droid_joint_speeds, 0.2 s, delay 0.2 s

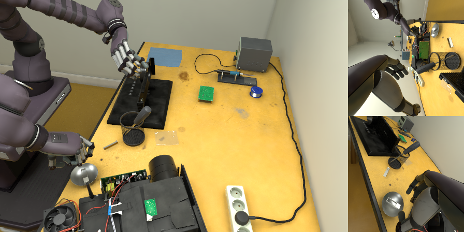R joints 6 -1 -2 122 15 31 -61, 473 -288 868, 0 0 -100, 81 59 1, 28, tips 15 12 125, 14 75 129, 7 35 80, -9 32 70, -22 31 62. L joints -81 54 -95 128 -70 -80 5, 595 25 1006, 75 -21 -62, 13 98 -17, 79, tips 15 5 140, 21 -89 141, 4 -89 141, -12 -90 136, -28 -92 121. Torso joints 380. Camera 823 -684 1493, -11 72 -69, 98 17 3

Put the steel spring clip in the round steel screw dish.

[0.00, -0.04, 0.00, -0.01, -0.02, 0.05, 0.02, 0.54, -0.002, -0.027, 0.013, -0.003, 0.022, 0.009, 0.000, 0.000, 0.000, 0.000, 0.000, 0.000, 0.000, 0.000, 0.000, 0.01, 0.00, 0.00, 0.00, 0.00, 0.00, 0.00, 0.30, 0.000, 0.000, 0.000, 0.000, 0.000, 0.000, 0.000, 0.000, 0.000, 0.000, 0.000, 0.000, 0.000, 0.000, 0.000, 0.000]
